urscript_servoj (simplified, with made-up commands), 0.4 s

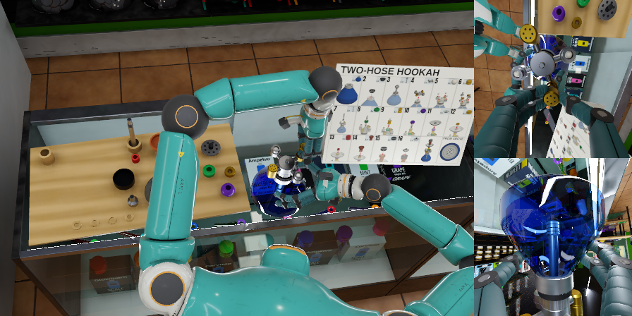R joints 62 55 -52 117 102 -36 -118, 407 32 87, 8 91 -42, -100 8 -2, 90, tips 0 -52 146, 12 62 148, -12 49 147. L joints 126 40 -90 80 -57 90 89, 445 12 208, 0 0 -100, 91 42 0, 13, tips 0 15 144, 12 -15 146, -12 -15 146. Torso joints 487. Base. Camera -257 95 1190, 54 6 -84, 22 -97 7
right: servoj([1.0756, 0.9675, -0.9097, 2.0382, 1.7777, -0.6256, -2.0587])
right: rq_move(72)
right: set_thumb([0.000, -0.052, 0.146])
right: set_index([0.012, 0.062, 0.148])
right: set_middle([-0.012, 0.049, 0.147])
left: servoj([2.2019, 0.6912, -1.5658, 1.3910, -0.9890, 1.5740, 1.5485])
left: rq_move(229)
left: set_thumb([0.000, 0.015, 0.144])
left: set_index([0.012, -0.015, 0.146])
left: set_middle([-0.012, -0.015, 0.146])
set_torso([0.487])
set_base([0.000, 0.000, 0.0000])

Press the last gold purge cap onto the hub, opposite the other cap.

right: servoj([1.0739, 0.9605, -0.9194, 2.0312, 1.7714, -0.6315, -2.0640])
right: rq_move(102)
right: set_thumb([0.000, -0.035, 0.146])
right: set_index([0.012, 0.047, 0.150])
right: set_middle([-0.012, 0.035, 0.147])
left: servoj([2.1557, 0.7006, -1.5540, 1.3722, -0.9525, 1.5740, 1.5178])
left: rq_move(255)
left: set_thumb([0.000, 0.001, 0.138])
left: set_index([0.012, -0.002, 0.141])
left: set_middle([-0.012, -0.003, 0.141])
set_base([0.000, 0.000, 0.0002])
